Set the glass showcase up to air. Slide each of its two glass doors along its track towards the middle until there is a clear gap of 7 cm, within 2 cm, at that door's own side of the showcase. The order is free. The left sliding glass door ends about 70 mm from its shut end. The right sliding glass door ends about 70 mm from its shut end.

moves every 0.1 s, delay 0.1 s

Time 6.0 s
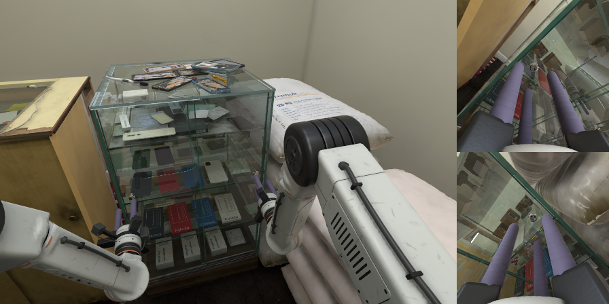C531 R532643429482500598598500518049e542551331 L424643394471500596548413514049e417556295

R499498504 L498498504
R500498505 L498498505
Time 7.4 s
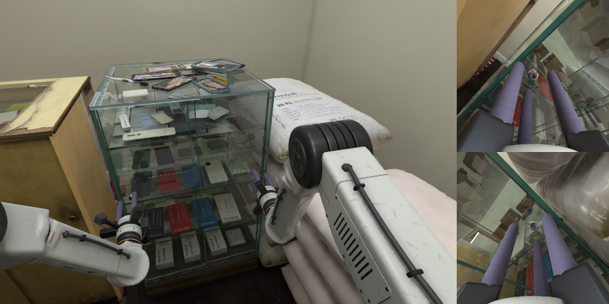C531 R531642438479500598598500521049e545553332 L422642403471500596548413514049e416559295

R499498504 L498499505
R499498504500499500500 L498498504
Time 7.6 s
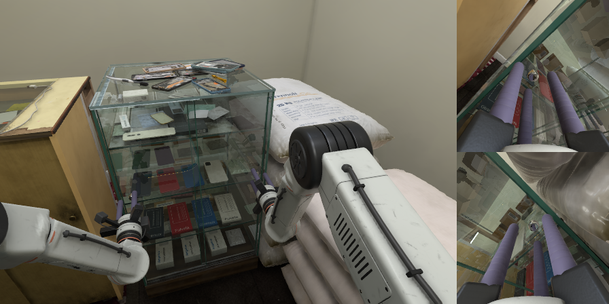C531 R530642438479500598598500521049e545554332 L422642404471500596548413514049e416559295

R500499504 L498498504
R500498504 L498498504
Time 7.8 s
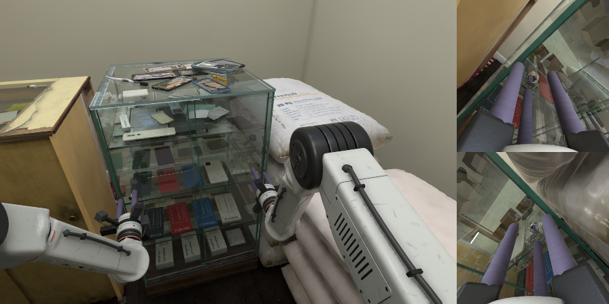C531 R530642440478500598598500522049e545554333 L422642405471500596548413514049e415560296

R499498504 L498499504
R499498504500499500500 L499499504
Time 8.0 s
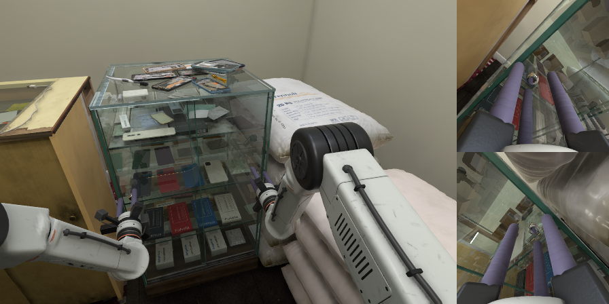C531 R530642441478500597597500522049e546555333 L421642406471500596548413514049e415560296

R499498504 L499499505
R499498505 L499499505
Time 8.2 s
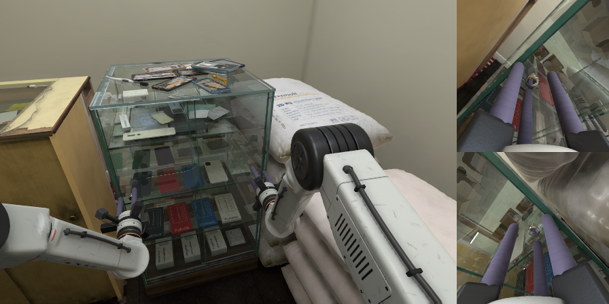C531 R530642442477500597597500523049e546555333 L421642408471500596548413514049e415561296

R499498504 L499499504
R499499503 L498499503
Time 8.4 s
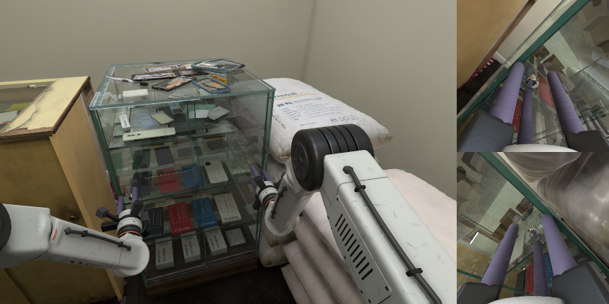C531 R530642443477500597597500523049e546555333 L421642409471500596548413515049e415562296

R500499502501499500500
hold
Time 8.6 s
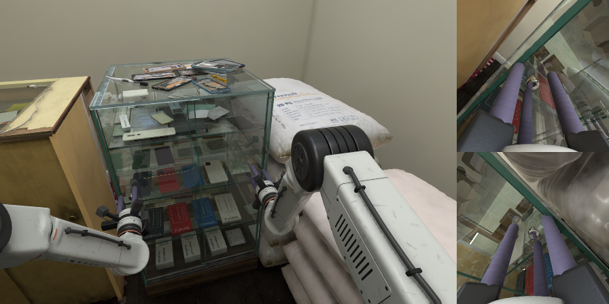C531 R530642444476500597597500524049e546556333 L420642409471500596548413514049e415562296

R500499499500500500500 L500498500
hold
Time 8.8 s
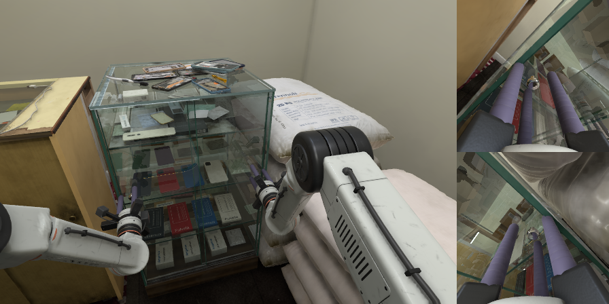C531 R530642444476500597597500524049e546556333 L420642409471500596548413515049e415562296

hold
hold
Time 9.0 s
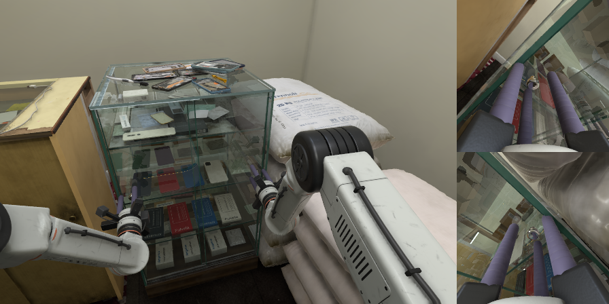C531 R530642444476500597597500524049e546556333 L420642409471500596548413515049e415562296

R500498499500500500481 L500498499500500500481
hold
hold
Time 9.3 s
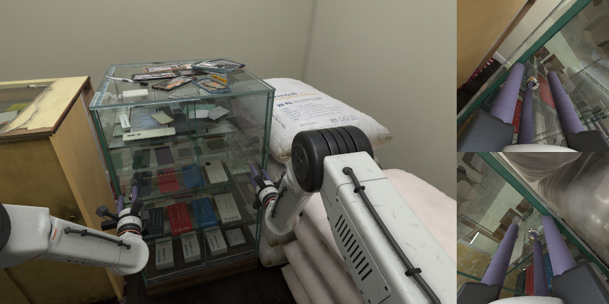C531 R530642444476500597597500524045e546556333 L420642409471500596548413515044e415561296

hold
R500499499500500500486 L500500500500500500486
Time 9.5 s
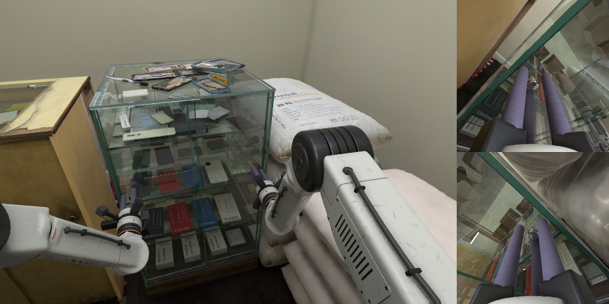C531 R530642444476500597597500524030e546556333 L420642409471500596548413515030e415561296

hold
hold
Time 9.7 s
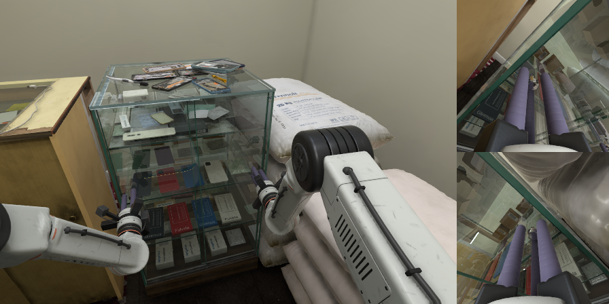C531 R530642444476500597597500524023e546556333 L420642409471500596548413515024e415562296

hold
hold
R499498499500500500490
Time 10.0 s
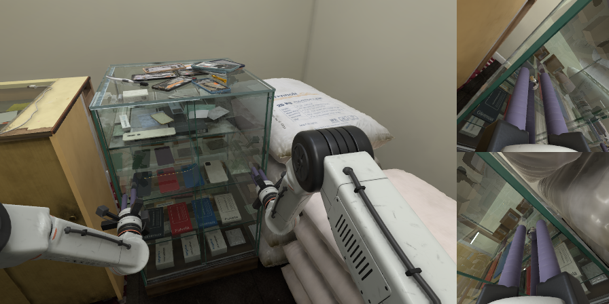C531 R530642444476500597597500524023e547556333 L420642409471500596548413515024e415562296

hold
hold
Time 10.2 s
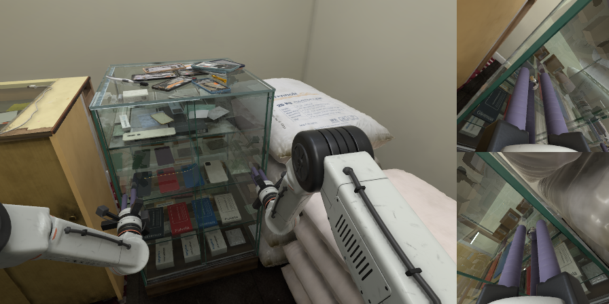C531 R530642444476500597597500524023e546556333 L420642409471500596548413515024e415562296

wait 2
L500499499
L501499499
R497498498 L503499500
R495498497 L505499500
R494498497 L506499501
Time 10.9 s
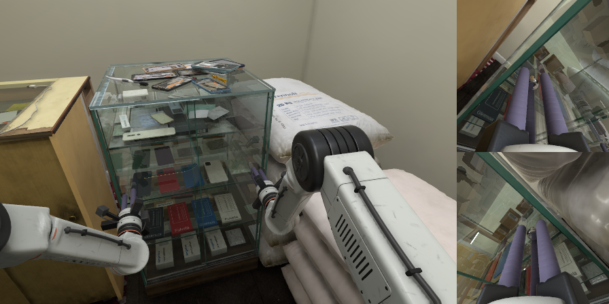C531 R529642444476500597597500524023e546556333 L421642409471500596548413515024e416561296

R493498497 L507499501
R493498497 L507499501
